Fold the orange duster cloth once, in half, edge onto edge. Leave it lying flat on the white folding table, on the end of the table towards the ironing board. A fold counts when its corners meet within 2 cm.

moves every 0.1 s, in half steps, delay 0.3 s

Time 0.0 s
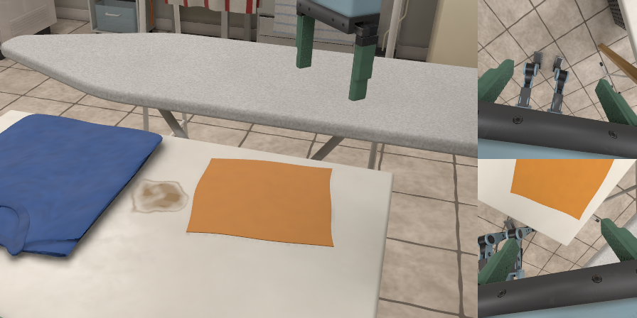C531 R530573428499600500453500588110e587534479 L571570311500600501452499588110e620528253

hold
R500506490500508500500
R501516476500518500495
R501526466500526500500
R501530460500532500493
R500530457500536500500
R502532458500536500491
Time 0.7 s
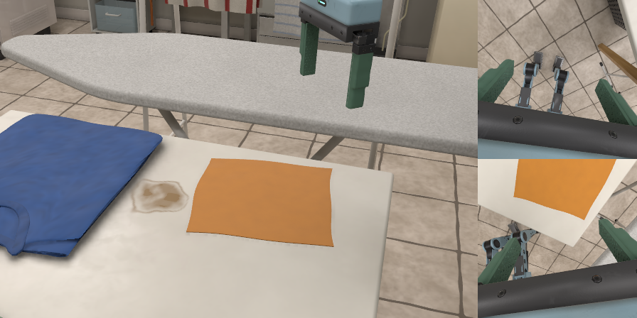C531 R531576425499600500462500592105e586533478 L571570311500600501452499588110e620528253

R502532461500536500500
R502530464498536499491
R500530467497536500500
R500530470499536502490
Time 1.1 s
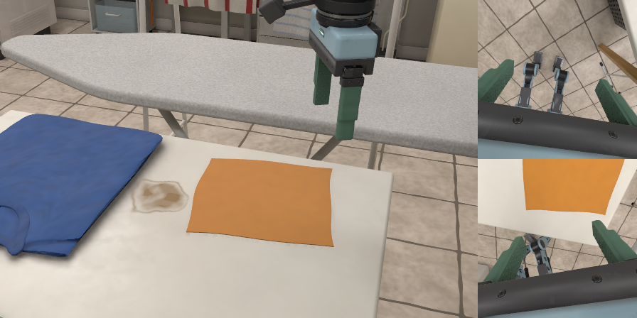C531 R531583416500600501488499599089e582528474 L571570311500600501452499588110e620528253

R501528473500536500500
R501528473500536500492
R500530477500534500500
R500530480500534500493
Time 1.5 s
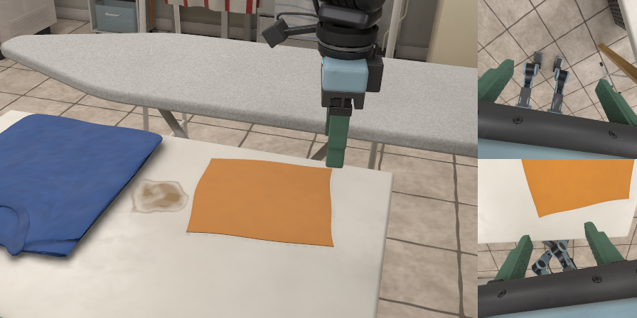C531 R531589409500600500516500599070e579523469 L571570311500600501452499588110e620528253

R501528483499536502500
R501526483499536502496
R501526486498536499500
R501528488498536499500
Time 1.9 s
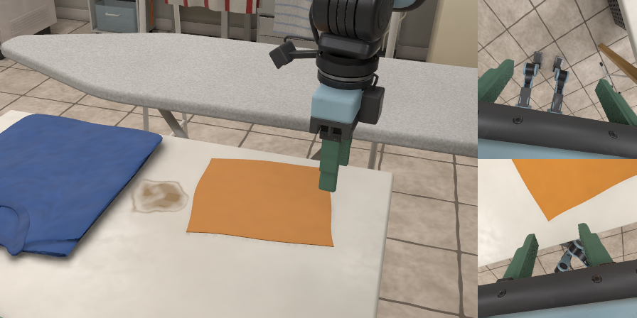C531 R531596404500600501542500591055e575519463 L571570311500600501452499588110e620528253

R500528493500536500500
R499526494500536500500
R501524496500530500500
R501518498500524500500
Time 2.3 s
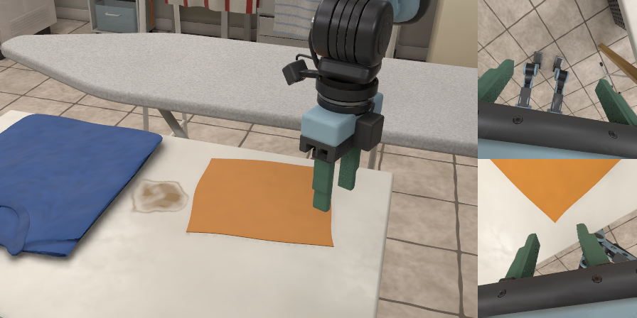C531 R531602401500600500565500576051e572518459 L571570311500600501452499588110e620528253

R500510500500516500500
R500504500
hold
hold
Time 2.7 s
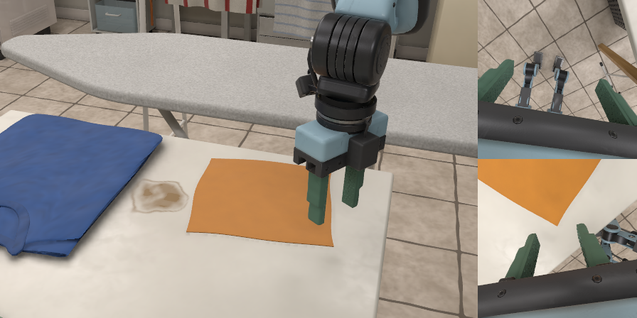C531 R531607400500600500580500560051e570516456 L571570311500600501452499588110e620528253

R498520499
R497538498
R498542499
R498534499
R501526498
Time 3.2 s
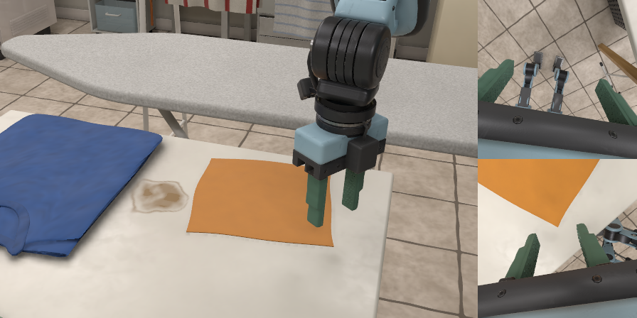C531 R531609400500600500581500559051e569517455 L571570311500600501452499588110e620528253

R500520500
R500518500
R500514500500500500491
R500508500
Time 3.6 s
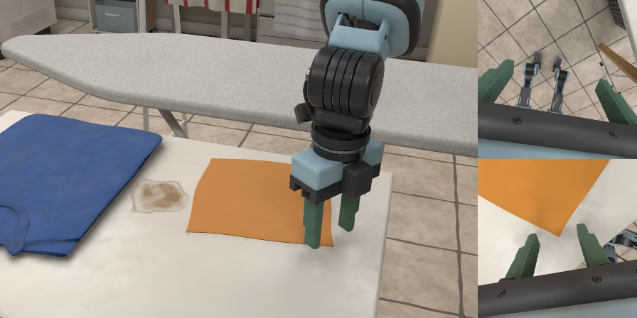C531 R530616399500600500581500559051e565519453 L571570311500600501452499588110e620528253

R500504500500500500482
R500504500500498500500
R502504501501498498480
hold
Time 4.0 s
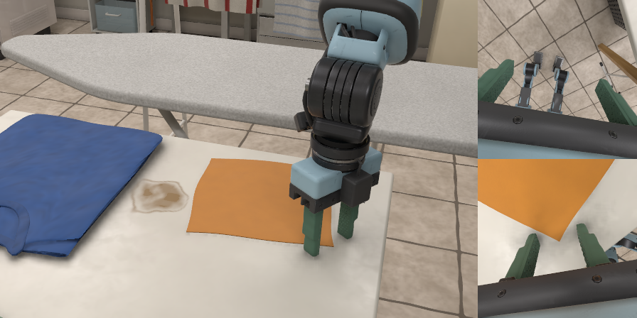C531 R530619399500600500581500559051e564520452 L571570311499600501452499588110e620528253

R503504502500498497490
hold
R503504502500498500493
hold
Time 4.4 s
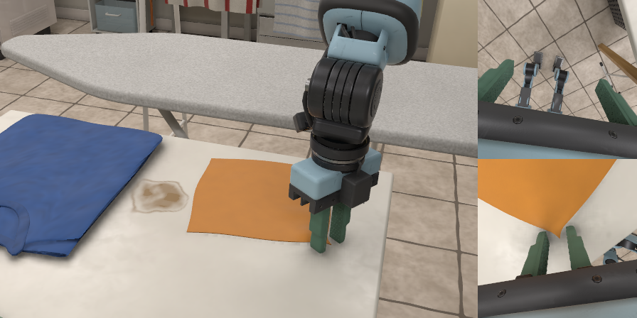C531 R530619399499600500580500560025e564520452 L571570311500600501452499588110e620528253

R502502501501500498495
hold
R500502500500498500500
Re500498497
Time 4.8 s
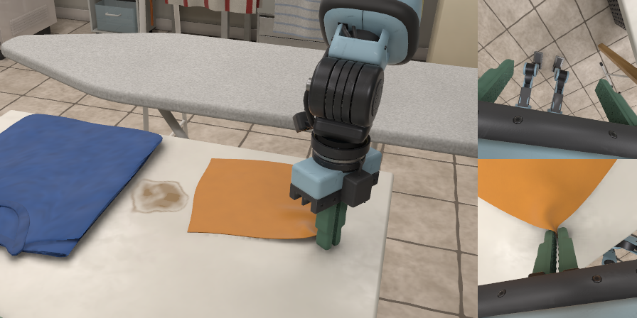C531 R530619399499600500579501561005e564520453 L571570311500600501452499588110e620528253

R500502500498498499500
hold
hold
R495482506
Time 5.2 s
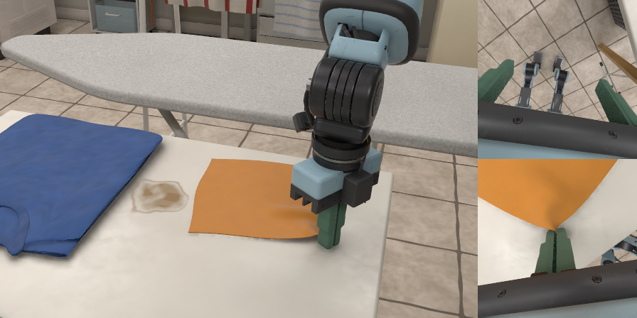C531 R530619400499600500579500562001e564520452 L571570311500600501452499588110e620528253

R489458514500502500500
R475440529
R464438543501502498500
R453450557
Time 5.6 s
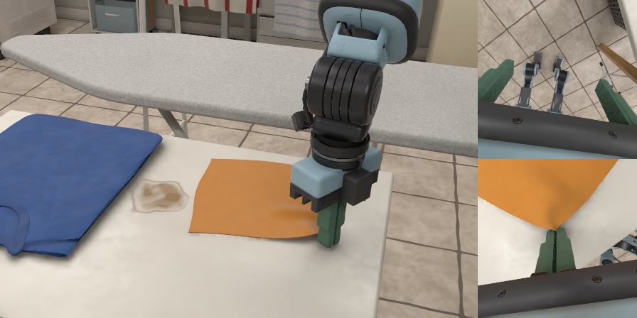C531 R530618400500600500578500562001e565520454 L571570311500600501452499588110e620528253

R446468567502500501500
R444480573
R446490577e507516518
R443504574
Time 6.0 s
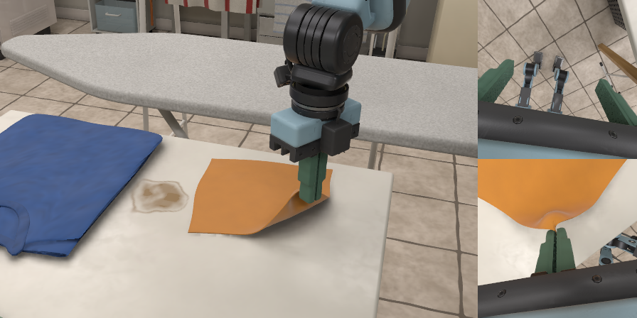C531 R523605409501600499579500561001e571520461 L571570311499600501452499588110e620528253

R440516568
R444524550500490500500
R448524531500478500500
R455522513502470501500
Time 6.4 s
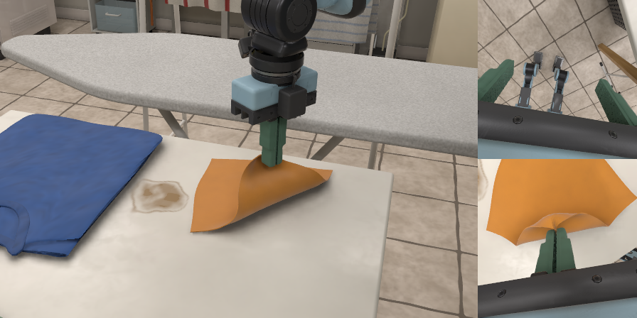C531 R511603426500600499579500561001e573525465 L571570311499600501452499588110e620528253

R462520503500468503500
R470516492499468502500
R480510487500466500500
R485506483502466501500
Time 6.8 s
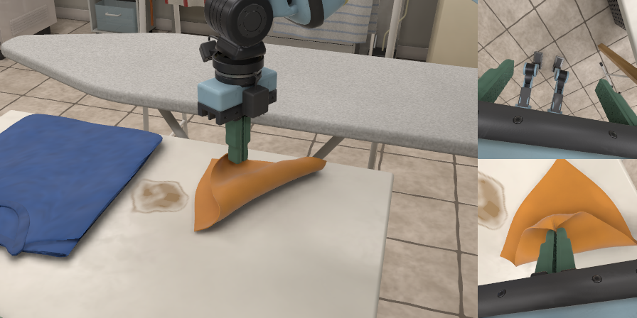C531 R499608434501600500570499572001e566531463 L571570311500600501452499588110e620528253

R490502480499466502500
R491502478499468502500
R494502478500468500500
R498502476500466500500
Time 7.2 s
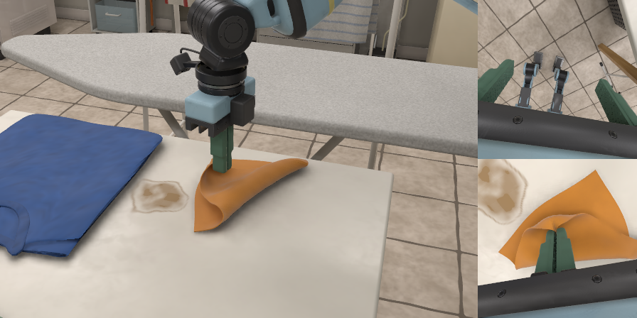C531 R494610431500600500549499587001e562533459 L571570311500600501452499588110e620528253

R500500474500466500500
R500500474500468500500
R501500476500468500500
R503502477498466499500
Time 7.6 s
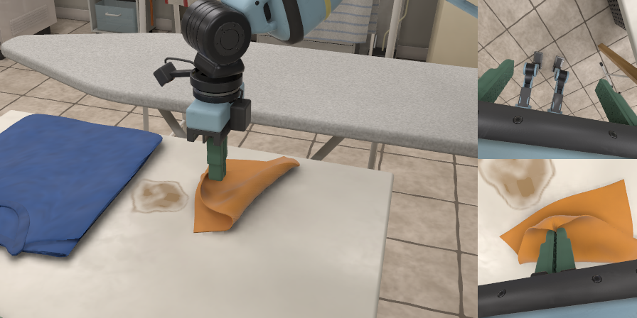C531 R493611426500600500526500597001e560533457 L571570311500600501452499588110e620528253

R504502478498466499500
R506500476500468500500
R507500475500466500500
R508500476500466500500
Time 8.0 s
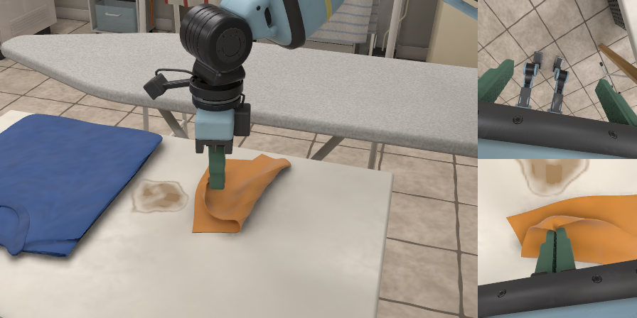C531 R493611421500600500500500600001e558533455 L571570311500600501452499588110e620528253

R510502477500468500500
R513504477499468502500
R516506477499470502500
R516508482498476499500
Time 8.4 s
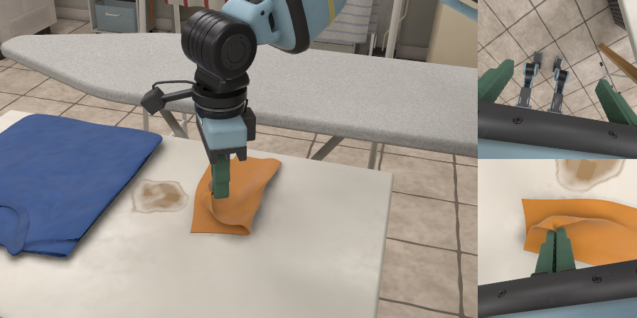C531 R495611416500600500475500597001e557533453 L571570311500600501452499588110e620528253

R514508488498484499500
R508506493500490500500
hold
hold
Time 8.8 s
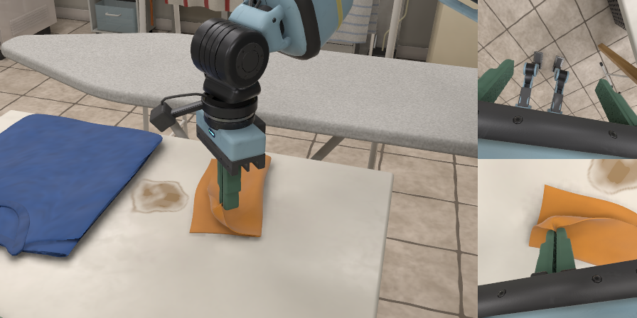C531 R498612411500600500455500589001e557533453 L571570311500600501452499588110e620528253

hold
R498500503
R494500505
R494500505
R496500502500500500514
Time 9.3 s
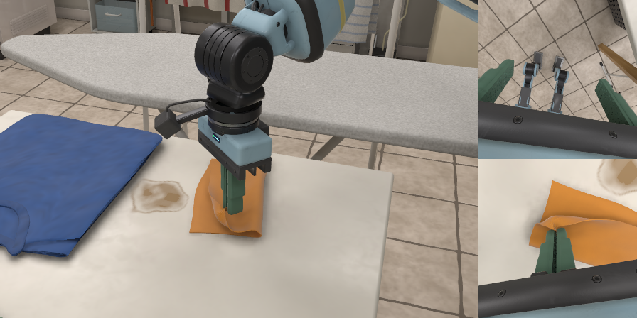C531 R499613410500600500451500587001e557533453 L571570311500600501452499588110e620528253

R499498502
R499496502500500500529
R500496500
R501492498500500500517
